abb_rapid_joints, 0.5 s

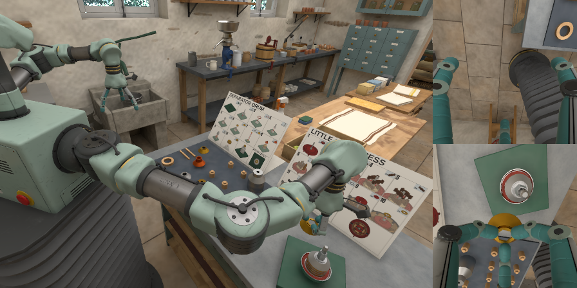R joints 100 107 -86 71 -142 127 -29, 169 -764 1028, 0 1 -100, -60 80 0, 22, tips 0 -19 133, 16 9 133, -17 10 133. L joints 107 25 -90 93 -114 118 -60, 496 90 1125, 0 0 -100, 0 -100 0, 142, tips 0 82 147, 71 -41 147, -71 -41 147. Torso joints 401. Base. Camera -293 -593 1550, 81 22 -55, 28 -96 4
T_ROB_R: MoveAbsJ [100.4,106.7,-86.2,70.6,-142.4,127.3,-28.7], vmax, fine, tool0;
T_ROB_R: g_MoveTo 21.8;
T_ROB_R: Set_thumb [0.0,-19.0,133.2];
T_ROB_R: Set_index [15.9,9.3,132.8];
T_ROB_R: Set_middle [-16.6,9.8,132.7];
T_ROB_L: MoveAbsJ [107.0,24.6,-90.1,93.5,-114.0,118.1,-60.1], vmax, fine, tool0;
T_ROB_L: g_MoveTo 142.1;
T_ROB_L: Set_thumb [0.0,82.0,146.6];
T_ROB_L: Set_index [71.1,-41.0,146.5];
T_ROB_L: Set_middle [-71.1,-41.0,146.5];
Set_torso [400.9];
Set_base [0.0,0.0,0.0];

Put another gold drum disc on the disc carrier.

T_ROB_R: MoveAbsJ [92.6,107.6,-80.4,59.4,-140.3,124.2,-38.9], vmax, fine, tool0;
T_ROB_R: g_MoveTo 7.1;
T_ROB_R: Set_thumb [0.0,-10.5,127.7];
T_ROB_R: Set_index [3.9,2.3,124.8];
T_ROB_R: Set_middle [-5.6,3.0,125.5];
T_ROB_L: MoveAbsJ [107.0,24.6,-90.1,93.3,-114.0,118.1,-60.2], vmax, fine, tool0;
Set_base [-0.1,-0.1,0.0];
